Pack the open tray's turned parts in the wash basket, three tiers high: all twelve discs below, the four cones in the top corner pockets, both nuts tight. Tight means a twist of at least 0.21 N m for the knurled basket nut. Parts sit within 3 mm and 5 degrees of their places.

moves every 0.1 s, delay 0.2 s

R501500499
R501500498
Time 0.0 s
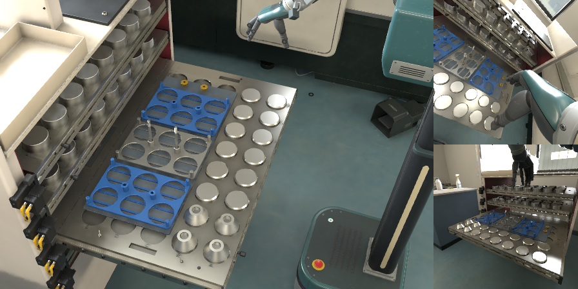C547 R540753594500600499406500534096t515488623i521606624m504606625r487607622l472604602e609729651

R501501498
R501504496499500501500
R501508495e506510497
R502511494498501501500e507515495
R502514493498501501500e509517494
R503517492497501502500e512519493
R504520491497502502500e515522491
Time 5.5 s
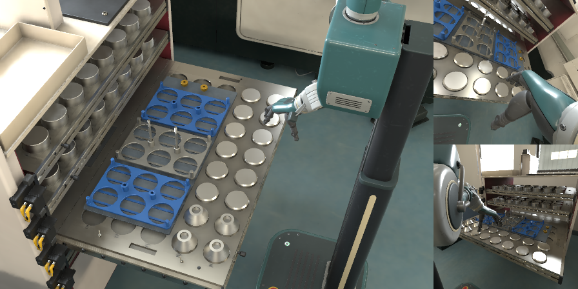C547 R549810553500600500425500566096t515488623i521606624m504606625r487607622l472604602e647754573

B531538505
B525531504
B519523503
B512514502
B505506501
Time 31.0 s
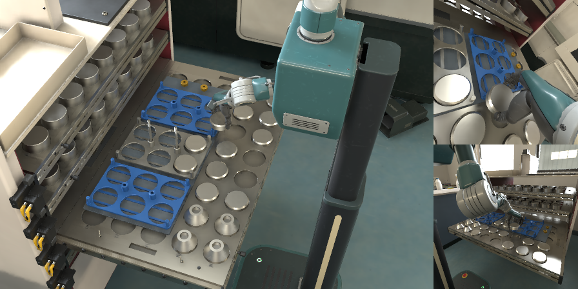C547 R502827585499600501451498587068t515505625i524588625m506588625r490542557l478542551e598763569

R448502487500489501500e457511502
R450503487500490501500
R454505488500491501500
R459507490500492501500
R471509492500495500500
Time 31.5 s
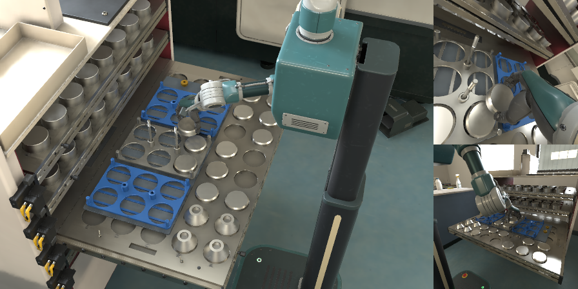C547 R475828578499600501434498575068t515505625i524588625m506588625r490542556l478542551e575769570

R482508495500497500500
R493505497
hold
R501499499500500501500
hold
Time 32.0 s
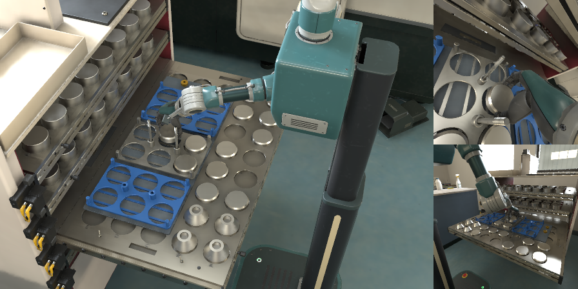C547 R461832575499600501427499569068t515505625i524588625m506588625r490542556l478542551e562771568

hold
hold
hold
R502498498
hold
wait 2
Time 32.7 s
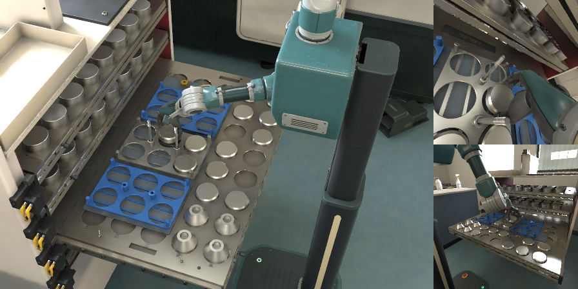C547 R461832575498600501427498569068t515505625i524588625m506588625r490542556l478542551e563771568

R500504500
R499509500
R499511499
R499510499
R500508499
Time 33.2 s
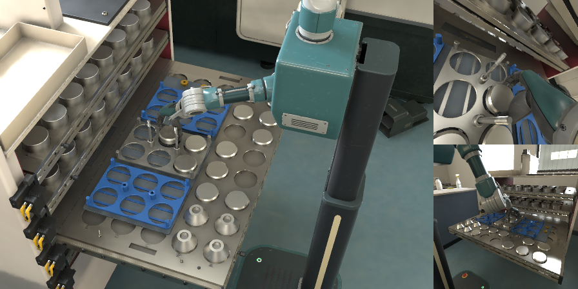C547 R461834575498600501427498569068t515505625i524588625m506588625r490542556l478542551e563771567

R501506500t502529497i498485500m500485498r500501500
Rt500510500i499495500m500495500
R501500499t500499500i500501500m500501500r500499500
Rt500499500i500501500m500501500r500499500
Rt500499500i500502500m500502500
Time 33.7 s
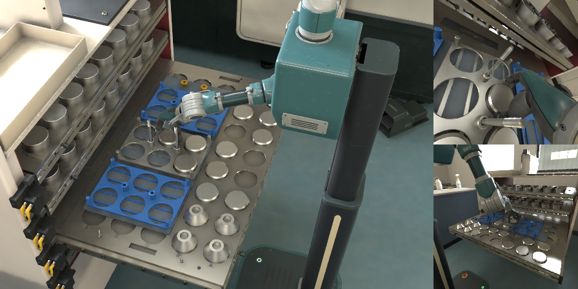C547 R461839575498600500427498569069t515504625i524589626m506588625r490543556l478542551e562772566

Rt500499500i500502500m500502500
R500500499t500495500i500506500m500506500r500500501l500499501
Rt500494500i500506500m500507500r500498503
Rt500496500i500504500m500505500r500499506l500499504
Rr500499504l501499503
Rr500500503l501499506
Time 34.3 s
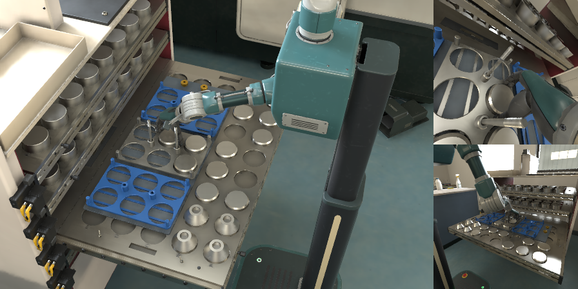C547 R461839575498600501427498569083t515498624i524596626m506595626r490541557l478541551e562772566

Rr500500502
Rr500500502l501500504
Rr500500502l500500502
R501498499r500500502
R501489499r500500502
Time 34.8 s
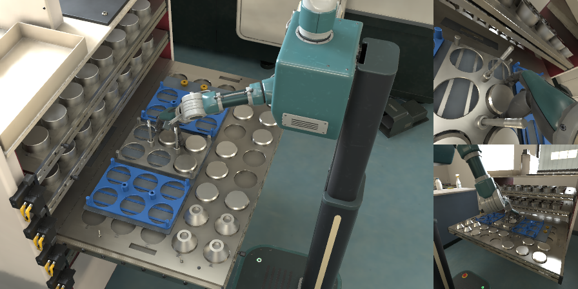C547 R461839575498600501427498569086t515496624i524597626m506597625r490540563l479539558e562772566

R504480501500501500500r500500502e505496509
R515477511500503500500
R529481522500504500500
R539487530500505500500
R543493533500507500500
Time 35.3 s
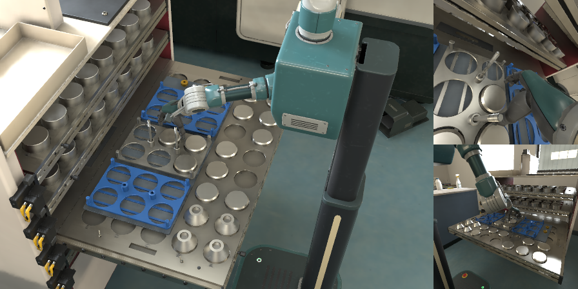C547 R465832578498600501429498571086t515496624i524597626m506597625r490540566l478539559e565771569

R544497534500508500500
R544499534500508499500e535482516
R544500535500508499500e534480516
R544501535500508500500e533480513
R545502535500509500500e532480510
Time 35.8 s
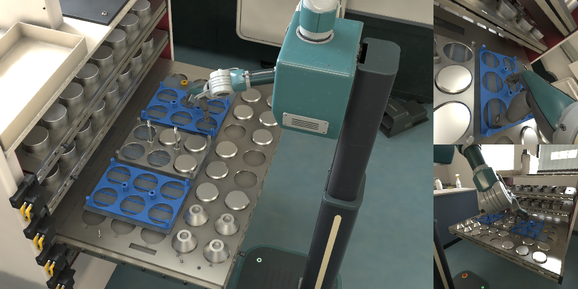C547 R487829596498600500439499579086t515496624i524597626m506597625r490540566l478539559e583764577

R545502535500509500500
R545502535501509500500
R544504534501508499500
R544505535500508499500
R543505535500507500500e519480507
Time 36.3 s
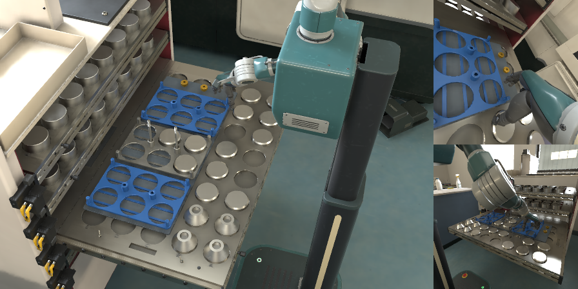C547 R510831615498600501452499588086t515496624i524597626m506597625r490540566l478539559e600753582

R541507532500506500500e516482506
R537508528500505500500e512487504
R527509521501504500500e506494501
R518509513501503500500
R508506506
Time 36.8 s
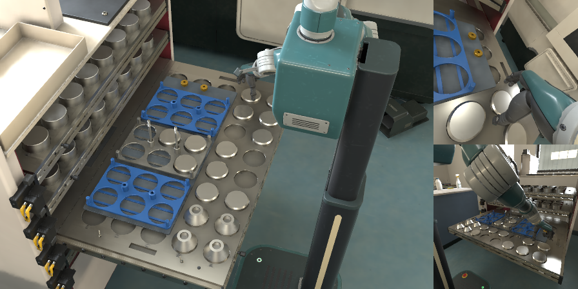C547 R531834632498600500462499593086t515496624i524597626m506597625r490540566l478539559e609744584

hold
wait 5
R499500499
hold
hold
hold
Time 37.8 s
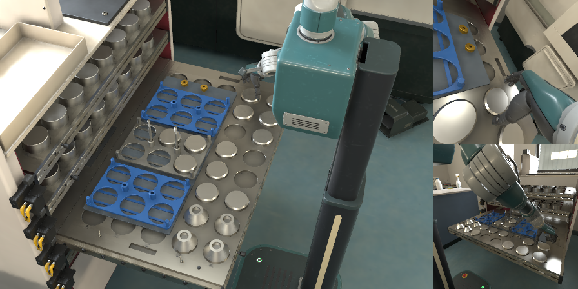C547 R534837634498600501464499593086t515496624i524597626m506597625r490540566l478539559e610744583

R501506499
R501513500500500499500
R501517500
R500515500t500502500i499498500m500498500
R500511499t501506501i499497500m500497500r500500499l501500500
R501507499t500502500i500499500m500498500r500500501
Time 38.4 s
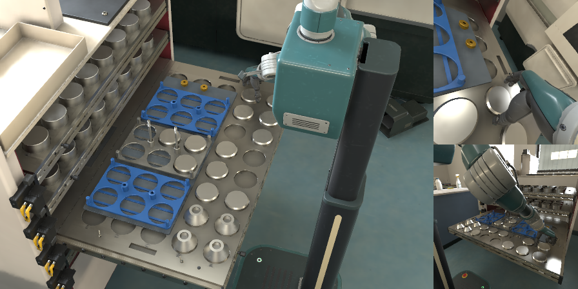C547 R535841634499600501464499593086t515496624i524597626m506597625r490540566l478539559e608747582

Rt500507501i500497501m500497500r500500499
R500501499t500499500i501500500m500501500r500500501
Rt500501500i500499500m500497500
Rt500506499i500494499m500492500
Rt500509499i500490499m500489500
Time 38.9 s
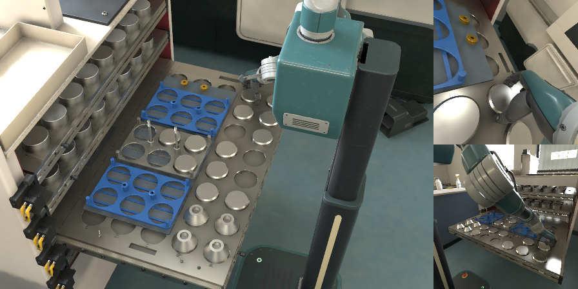C547 R535844634499600501464499593079t515500625i524594626m506594625r490540566l479539559e606749581

Rt500510500m500495500
Rt500502500i500499500m500499500
Rt501516501i499494501m500494500r500500498l500500499
Rt502529498i498486500m500487498r500500497l500500497
Rt503540494i498480499m500482497
Rr500500497
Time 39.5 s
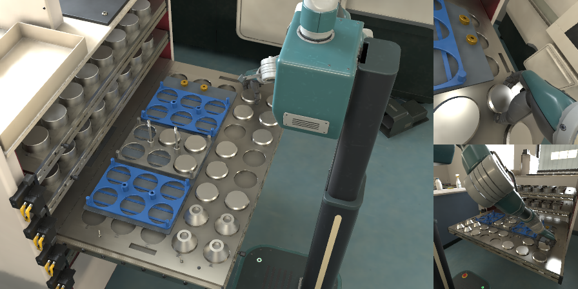C547 R535844635499600501464499593070t515503624i524589625m506588625r490540566l479539559e606749581

Rt503539494i499480499m500482497r500500497l501501498
Rl501501498
Rr500500497l501501498
R500500499l500500498
R500492499r500501497l500500498
R498480498500499500500
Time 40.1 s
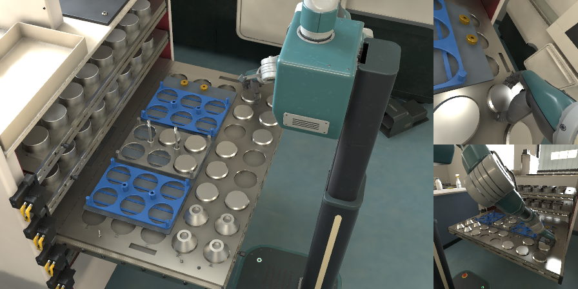C547 R535844634499600500464499593068t515505625i524588625m506587625r490540560l479541554e606749581

R491467495500494500500i498479498r500501498l500501498
R481462489500490500500e507474520
R467468481500486500500r500501498e496481521
R457479475500484500500e486492519
R451488473500482500500e478501516
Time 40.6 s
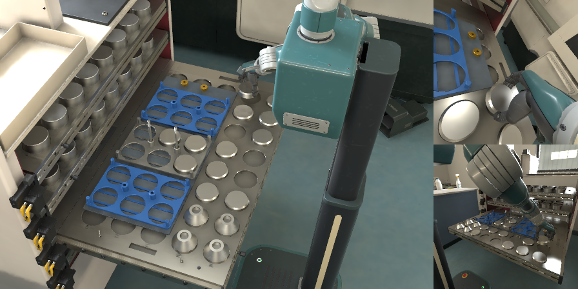C547 R530832632499600501455499589068t515505625i524588625m506587625r490541557l479541552e610742586

R450493473500481501500r499501499e474504515
R450495473500481501500e472505514
R452496474500481501500
R454497474500480500500
R455498475500480500500
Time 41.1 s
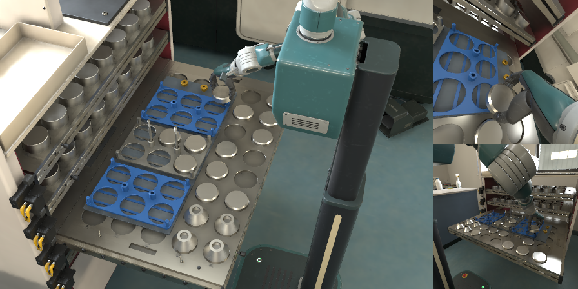C547 R504827618499600501429499570068t515505625i524588625m506587625r490542556l478541551e599742594

R456499475500480501500
R456499475500480501500
R455499474500480501500
R454499474500481501500
R453501473500481500500
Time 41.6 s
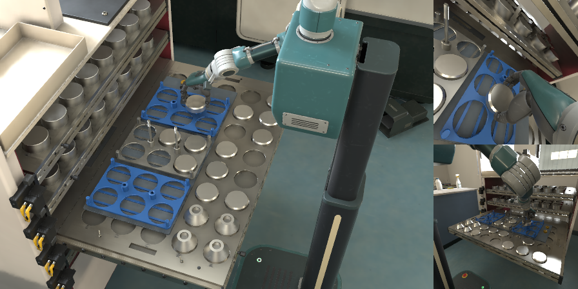C547 R481827606499600501408498540068t515505625i524588625m506587625r490542556l478541551e582746598

R452501473500481500500
R451502472499481501500
R451503472499482501500
R454504474500485501500
R459504476500487501500
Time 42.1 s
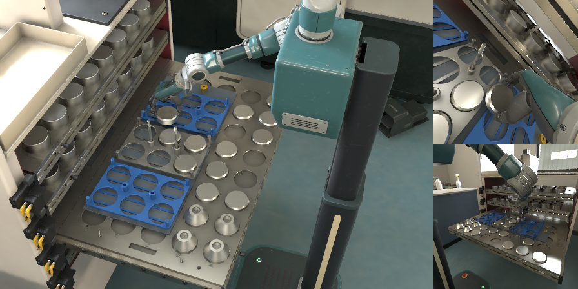C547 R455829592498600500400498507068t515505625i524588625m506587625r490542556l478541551e559749598

R470506482500491500500
R481506488500494500500
R492503494
R498499497
hold
